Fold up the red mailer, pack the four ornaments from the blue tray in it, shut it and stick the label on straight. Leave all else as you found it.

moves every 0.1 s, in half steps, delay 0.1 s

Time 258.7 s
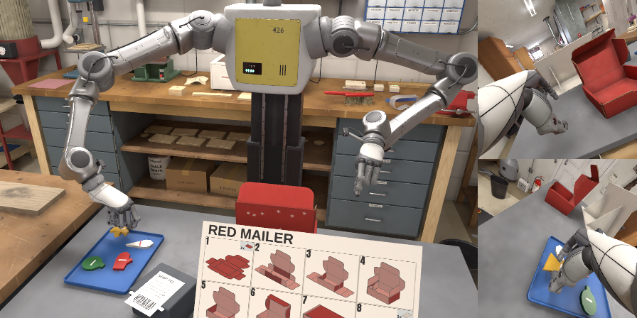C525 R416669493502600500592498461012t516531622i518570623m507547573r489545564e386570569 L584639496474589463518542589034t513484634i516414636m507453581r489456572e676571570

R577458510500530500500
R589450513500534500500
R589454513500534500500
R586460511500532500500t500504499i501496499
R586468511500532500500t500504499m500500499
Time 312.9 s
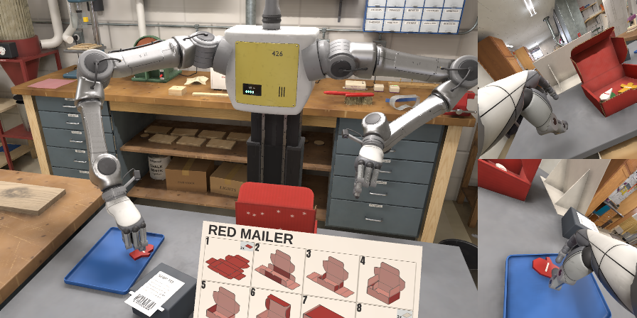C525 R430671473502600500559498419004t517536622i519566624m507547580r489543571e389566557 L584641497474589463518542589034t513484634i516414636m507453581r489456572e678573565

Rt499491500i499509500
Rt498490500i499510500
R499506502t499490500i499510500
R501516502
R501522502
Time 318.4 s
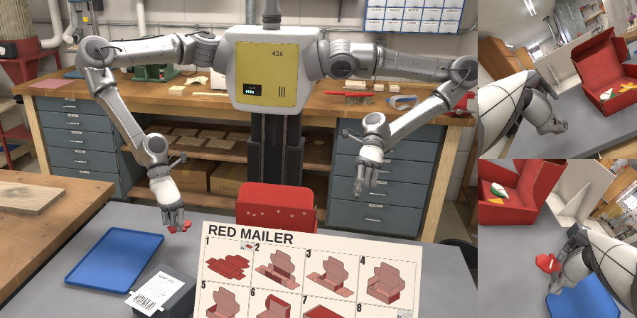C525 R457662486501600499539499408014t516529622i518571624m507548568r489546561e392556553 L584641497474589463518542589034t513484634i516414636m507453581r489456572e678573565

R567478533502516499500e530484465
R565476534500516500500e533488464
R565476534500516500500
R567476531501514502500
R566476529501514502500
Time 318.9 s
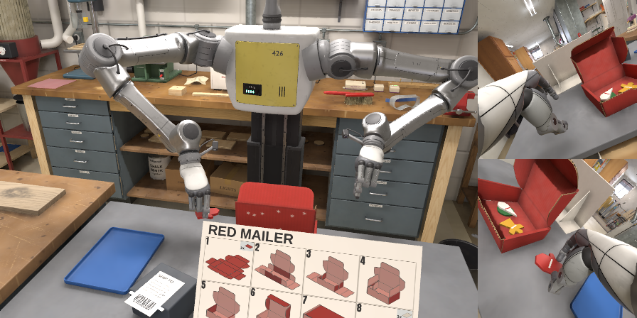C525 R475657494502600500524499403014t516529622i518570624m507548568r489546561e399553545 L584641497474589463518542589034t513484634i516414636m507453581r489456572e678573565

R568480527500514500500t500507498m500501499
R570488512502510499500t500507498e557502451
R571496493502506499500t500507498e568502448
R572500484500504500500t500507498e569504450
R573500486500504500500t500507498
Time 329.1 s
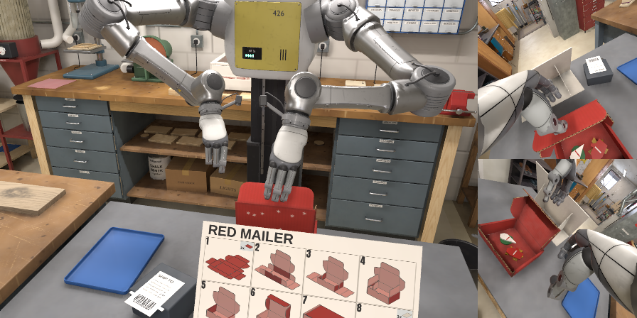C525 R487623499501600500512500401026t515521622i517580624m507547580r489544572e409522535 L520613456486598516520487597051t513483634i525416636m506416636r489414631e619566497

hold
hold
R499498502 L501498502
hold
L501498502
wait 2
R492514494498490499500i500501500 L499520502r500501500
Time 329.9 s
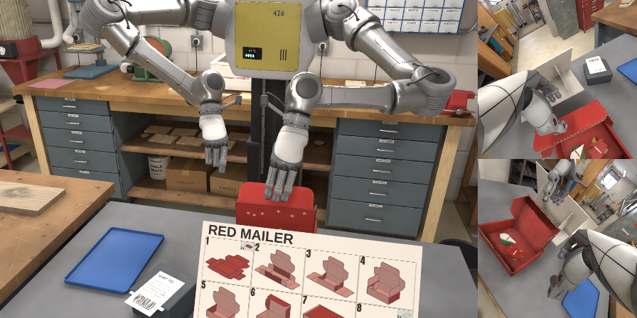C525 R487623498501600500512500401026t515521622i517580624m507547580r489544572e409522535 L520613455486598516520487597051t513483634i525416636m506416636r489414631e620566497

R484528488495480497500t500499500i500502500 L499538504
R479534483493476496500 L500538516502500499500
R478534481493474496500t500498500 L504528528506500498500t500499500i500501500m500501500r500501500
R476534482495474495500 L507522540508500498500
R476532482495474495500i499501500e477530523 L510522543508500498500t500498500i500502500m500502500r500501500
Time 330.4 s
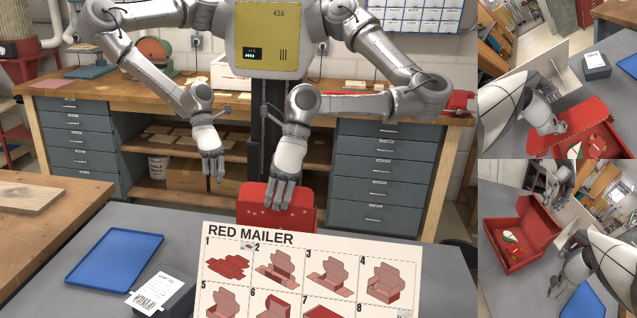C525 R484629495503600497526496403028t515521622i517581624m507547580r489544572e404529540 L521620457486597518520485597051t513483634i525416636m506416636r489415631e620570499

R478532479493474496500t500499501e479532522 L511530539512500497500t501496501i500504500m500504500r500504500
R478534479493474496500t500499501i500502501 L509536533515500496500t500495499m500502499r500505500
R475534478495474495500t500498501 L508540527518500497500t501485498i499509499m500505499e494506500
R475530478495476495500t500498501i500502501 L507540525516500498500t502476494i499514497m500508498
R475530478495476495500 L506532529496500501500t501482496i499511498r500505500
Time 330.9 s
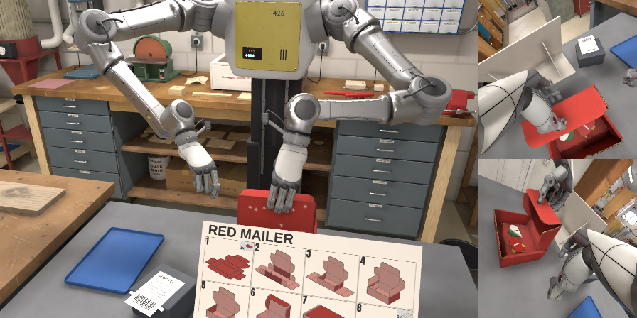C525 R478639488508599492551490414031t514518623i517583624m507547580r489544572e398538546 L523629468489595531520472594037t515475633i525422635m506420635r489420631e621573501

R477532477495474495500t500498502i500501502 L506524538476500503500t499507501i501495501m500498501r499500500
R479532477493474498500i500501501 L508524543466500505500t498511502i501490502r500499500
R480532474493476498500 L507524542465500508500t498511502i501490502m500495502
R496528462497476497500 L507524540465500508500t499506501i500497501r500499500
R515524448499476496500 L506526538465500508500i500501500
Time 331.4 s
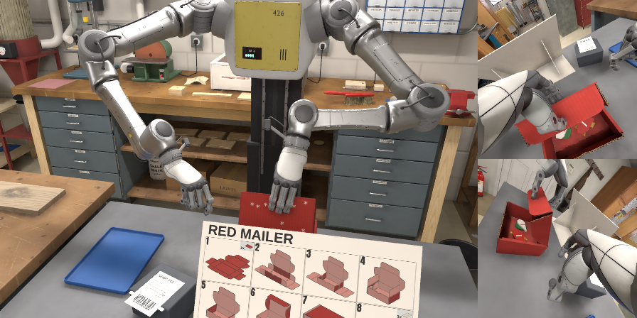C525 R472648481512599489569484430034t514516625i516585626m507547580r489544572e395553554 L525636476486598512520491598043t514480634i525420636m506421635r489421631e626582510

R529520440498476499500 L508528535465500508500t500499500e517548553
R534518443498478501500 L509526533467500507500i500502499m500501500e515542552
R524508466500486500500 L506518523479500506500i500502500r500501500e510528535
R508500492 Lt501493499i499504500m500503499r500505500
Lt501490498i499505499m500504498r500506500
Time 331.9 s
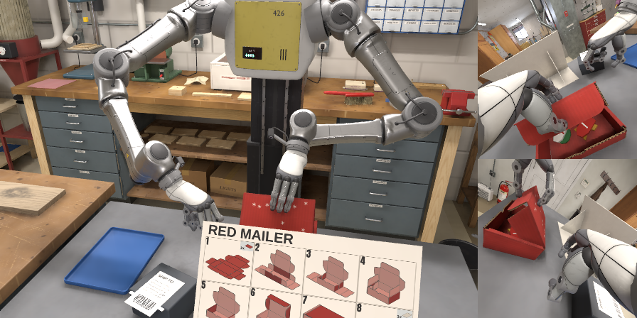C525 R478653467516598492582483445034t514516625i516585626m507547580r489544572e406564546 L526641483480597484520520596045t513482635i525421635m506419636r489420631e630594522

Lt501490499m500504499r500501500
Lt501491499r500502499
Lt500492499r500503499
R502498501 L501500502498500501500t500493499r500502499
R528508494 L502504506492500502500t500493499
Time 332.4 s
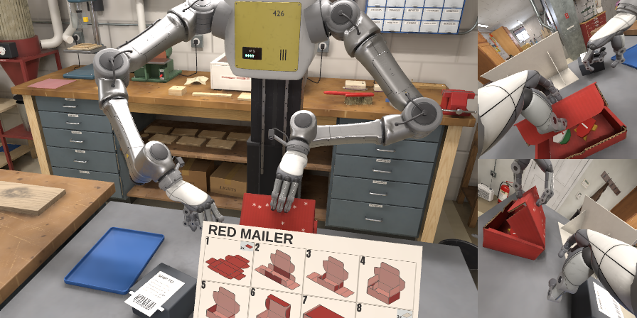C525 R478653467516598492582482445034t514516625i516585626m507547580r489544572e406563545 L526642483480597484520520596041t514479634i524424635m507421635r489422631e630594523

R558520484 L505510511487500504500t500494499i500502500r500501500
R572528484 L506514513483500505500t500495499
R570534489 L506516513480500503500t499495499
R551548496 L506518513480498503500t499496499
R527558501 L504518513483500505500t499496500
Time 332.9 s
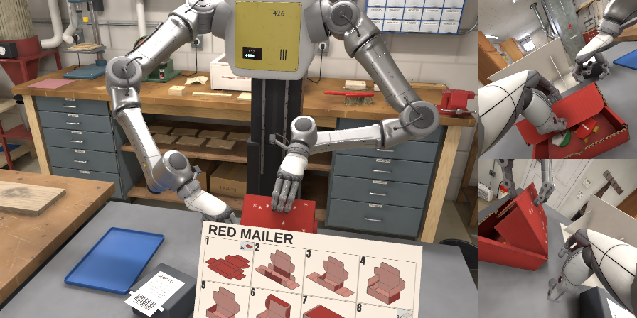C525 R492660464516598492582483445034t514516625i516585626m507547580r489544572e417569540 L527644485477593472519533592040t514479634i525423635m507421636r489422631e632598529

R511550509 L500518515483500505500t499496500
R503528518 L499518513482500503500t499495499
R500512516 L500520515480500503500t499496500i500501500m500501500e497514518
L502524514478500504500t499497500
L503528512476500505500t498497500
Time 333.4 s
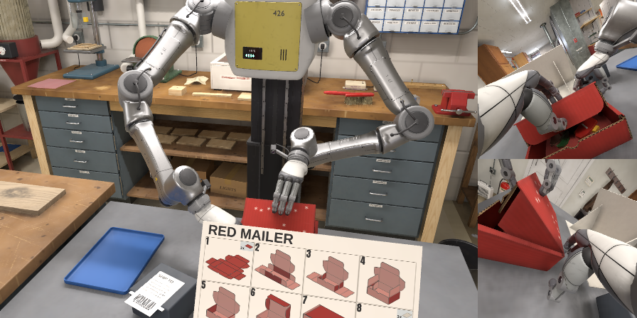C525 R496670466516598492582483445034t514516625i516585626m507547580r489544572e423579542 L528648487474586456518549586040t514479634i525423635m507421636r489422631e632603536

L503528510477500506500t499498500i500501500
L501522512t499498500
L501512510500502500500t499498500i501500500m500501500
L500502508513502496500t500498499
L502496506526500495500t500497499r500501500
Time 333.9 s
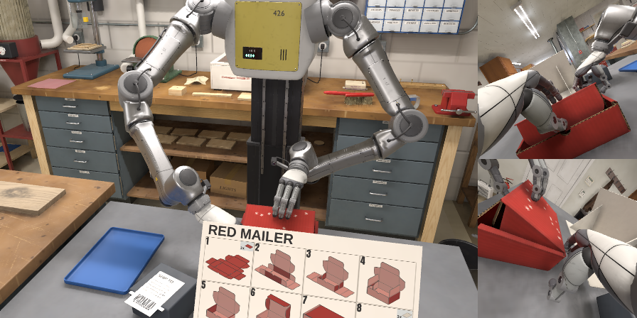C525 R496670466516598492582483445034t514516625i516585626m507547580r489544572e423579542 L528654489472578445516561578042t513480635i525423636m507421636r489422631e631606541

L501494504533500493500t500497499i499500500m500502499e504484478
L501492504533500493500t500495499i499502499m500504498
L501492504533500493500t500498500i499499500m500502499r500499500
L500496506533500493500m500502499
L501500502494500502500e499502502
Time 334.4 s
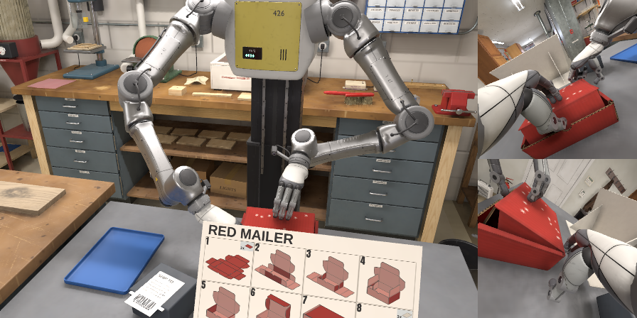C525 R496670466516598492582483445034t514516625i516585626m507547580r489544572e423579542 L529654491476593470519534592039t514477634i525424635m507420635r489422632e633603536

Lm499503500
hold
L499498502
Lm500499500
L499498502502500499500
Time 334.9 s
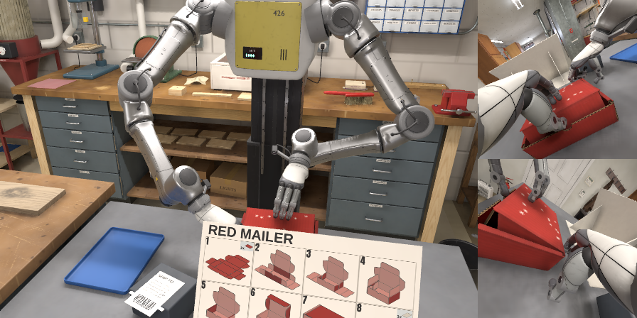C525 R496670466516598492582483445034t514516625i516585626m507547580r489544572e423579542 L529654491476592468519537591039t514477634i524422636m506422635r489421632e633603537

R499498504 L499496502512500497500
R498496509 L499494504525500493500
L500496506531500493500
L500502508533500493500e494480464
L500504506529500494500m500503500e492480463
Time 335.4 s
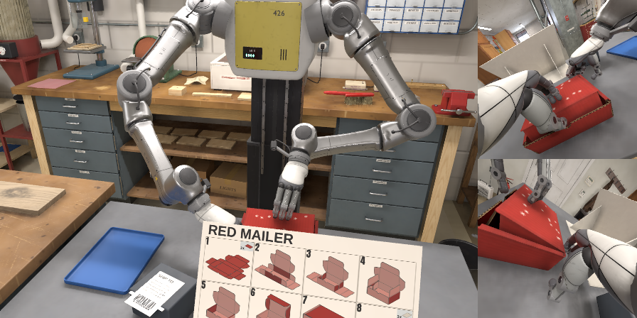C525 R496670467516598492582483445034t514516625i516585626m507547580r489544572e422579542 L529654492479596483520521596040t514477634i524422636m506419635r489421632e632601533

L502506506527500492500
L502510508523500494500m501503500
L502512508517500495500m501503500
L502514506516500498500
L499514504514500498500
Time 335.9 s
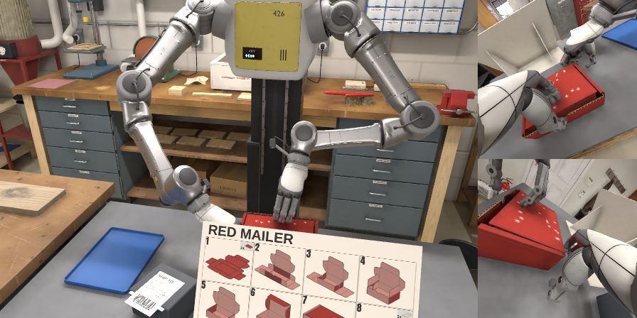C525 R496670466516598492582483445034t514516625i516585626m507547580r489544572e422579542 L529657494484599506520497598039t514477634i524422636m507422635r489421632e631597526

L499510504508500498500m499500500
hold
hold
Lm499499501
hold
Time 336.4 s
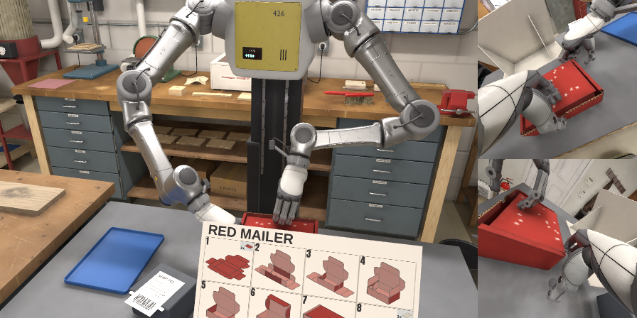C525 R495670467516598492582482445034t514516625i516585626m507547580r489544572e422579542 L529658495486598512521491597039t514477634i524422636m506423635r488421631e630596525

hold
R486480494 L501498504m500498501
R468460490 L504488505
R457444502 L502476501m500499501
R450436516 L501466502e502482485
R442432524 L499458502e500480479
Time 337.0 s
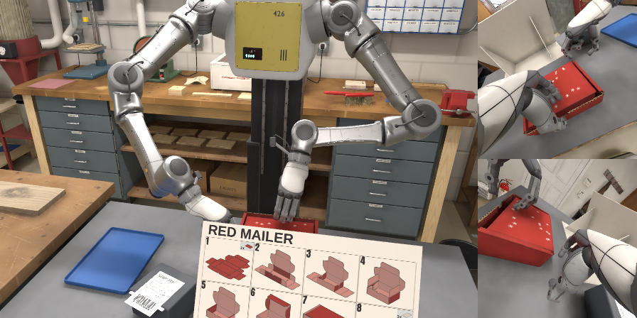C525 R488661466515598492582483445034t514516625i516585626m507547580r489544572e416572542 L530655495485598512520491597040t514477634i524422636m506421636r489421632e631595525

R444438524 L496454501m500501499e498482480
R467464515 L498468501
R490488507
hold
R502498499501500502500
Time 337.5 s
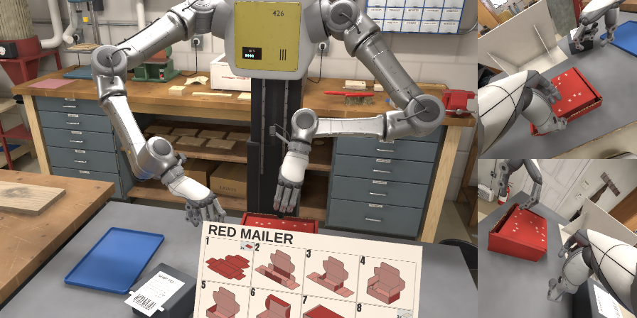C525 R479651470516598492582482445034t514516625i516585626m507547580r489544572e405561546 L530648495486598513520491597039t514477634i524422636m506422635r489421632e631592521

R501498502
hold
hold
hold
Ri500501502
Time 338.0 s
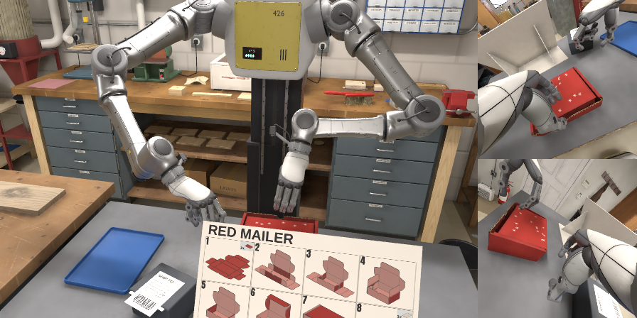C525 R479651470515599492582483445034t514516625i516585626m507547580r489544572e405561545 L530648495486598513520490597039t514477634i524422636m506422635r489421632e631592521

Rt499495505i499507506
Rt497486509i499517509
Rt496480507i500520506
Rt497481502i501516501
Ri501508499
hold
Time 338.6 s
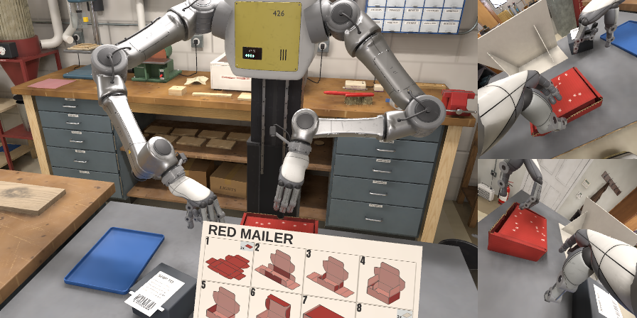C525 R479651470515599492582483445066t510495634i516609635m507547580r489544572e405561545 L530648495486598513520490597039t514477634i524422636m506422635r489421632e631592521

Rt500498500
hold
hold
B500499503
B500496511
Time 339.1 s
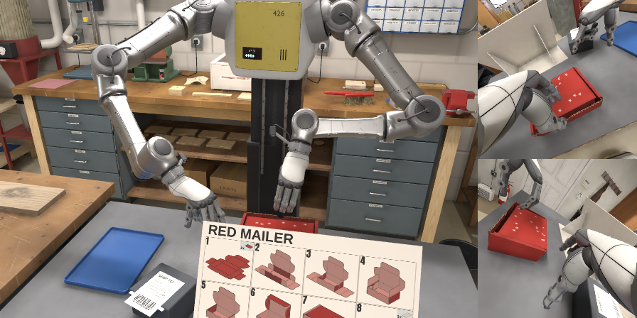C525 R479651469515599492582483445074t509490633i516612634m507547580r489544572e405561545 L530648495486598513520490597039t514477634i524422636m506422635r489421632e631592521

B499492521
B499488532
B499484542
B499481550
B498478558
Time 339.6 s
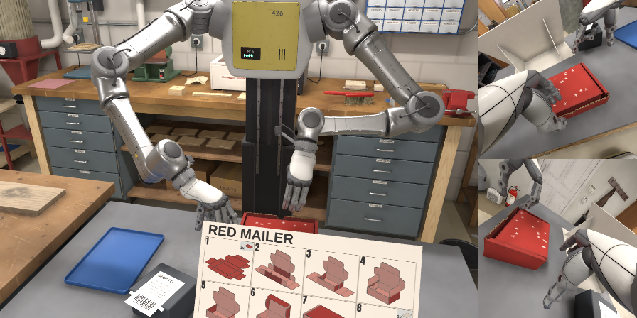C525 R489651467516599493587483453074t509490633i516612634m507547580r489544572e408561535 L537648497484598511511490599039t514477634i524422636m506422635r489421632e635592533

B498475566
B499473571
B499472575
B499471578
B499470579
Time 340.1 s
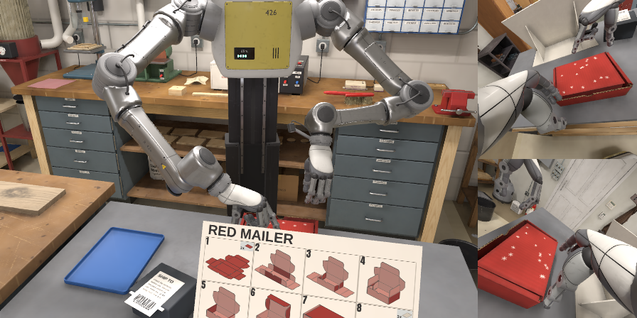C525 R514651465517599497596483477074t509490633i516612634m507547580r489544572e419561510 L553648506482598507486490599039t514477634i524422636m506422635r489421632e639592566

B499470578
B498471576
B498473573
B499475567
B499477561
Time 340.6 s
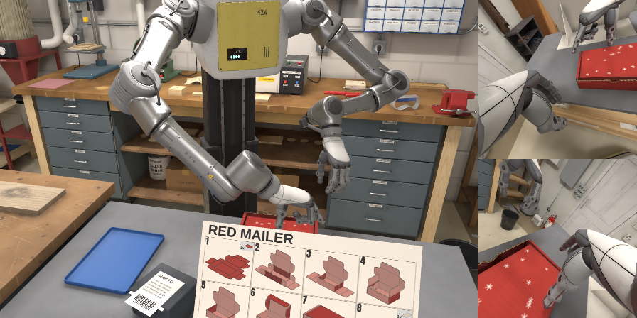C525 R543651470517599502598483505074t509490633i516612634m507547580r489544572e439561486 L568648521481598501458490590039t514477634i524422636m506422635r489421632e634592603

B499479554
B499483545
B499487536
B499490525
B499494514
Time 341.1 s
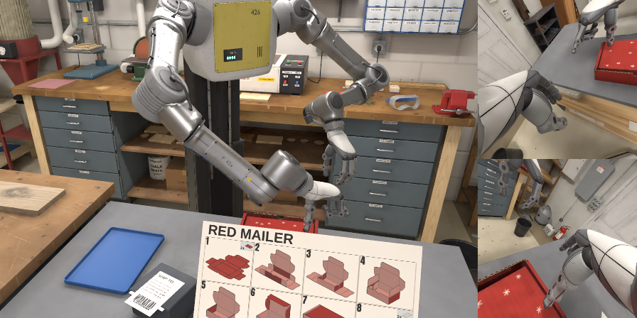C525 R561651478516599506596483524074t509490633i516612634m507547580r489544572e455561474 L576648532481598498441490580039t514477634i524422636m506422635r489421632e625592626

hold
hold
hold
R471482500494486493500t500502501i500499501
R442464500486474487500i500497501
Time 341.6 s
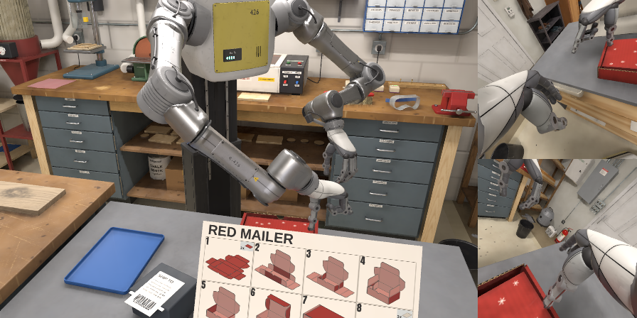C525 R563651479516599506595483527074t509490633i516612634m507547580r489544572e457561473 L577648534481598497439490579039t514477634i524422636m506422635r489421632e623592629

R427456498485470483500i500495501
R427456498484470482500t500507502i500489503m500500498r500500498
R429458499484472482500t501503500i500501500m499500500r500499500
R431458499483472482500t500505501i500501500m500500499r500500499
R431460499481472483500t499514502i500490502m500500498r500500498
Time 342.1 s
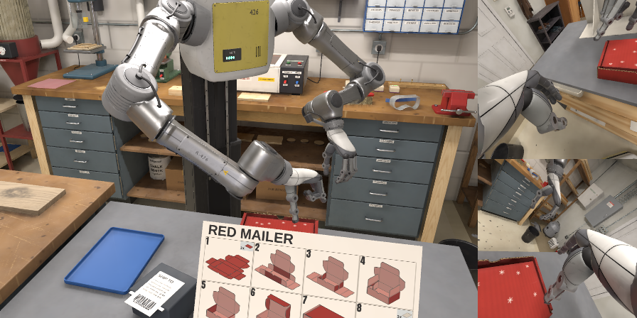C525 R546640478530595497582476553062t510496635i516602637m507547579r489543571e435559473 L576648534481598497439490579039t514477634i524422636m506422635r489421632e623592629

R429464499481474483500t500499499i500502499m500500501r500500501
R423472499481474483500t500497498i500503498m500500502
R416480498479474483500t499495498i500505498
R414482497476476482500t500501499i500499499
R412484496474476482500t500507501i500494501m500500499r500500499
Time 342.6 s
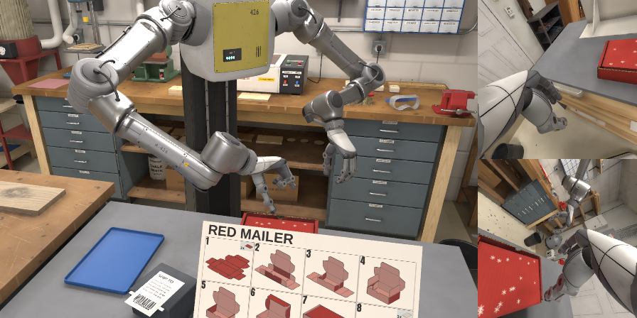C525 R527632477547588488562477575061t510498634i516603636m507547580r489543572e413557478 L577648534481598497439490579039t514477634i524422636m506422635r489421632e623592629

R410486492475478484500t501518501i501483501m500500497r500500497
R412484489473478485500t500501500i500499500m500499500r500501500
R413484493473478485500t500498499i500502499m500500501r500500501
R413486493473480487500t500501499i500499499m500500501r500500501
R413488493472480487500t500498499i500502499m500500501
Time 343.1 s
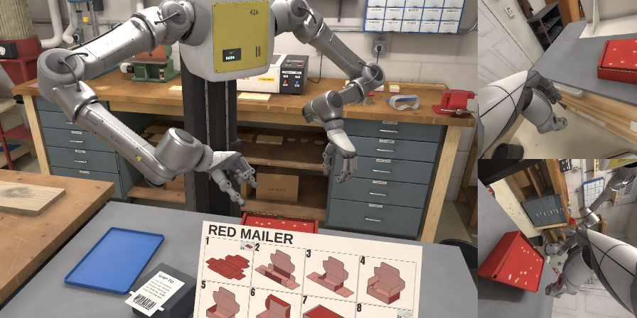C525 R503627474563575479542490590050t511506634i517597636m507547580r489544571e391553489 L576648534481598497439490579039t514477634i524422636m506422635r489421632e623592629

R413490495470480488500t500501500i499500500
R415492493470480490500t500502500i500498500
R417492492471480492500t500509500i500490500m500500498r500500499
R414490491471478492500t500501500i500501500m500501500r500500501
R414488489469478492500t500501500i500501500r500500501
